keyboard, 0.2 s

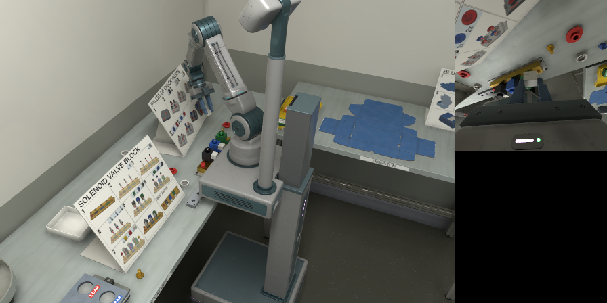R -78 995 1649, 33 87 -37, 75 0 66, 25. Base. Camera 1148, 1 60 80, 100 -1 0

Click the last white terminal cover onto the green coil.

> a1 s11 q3 x12
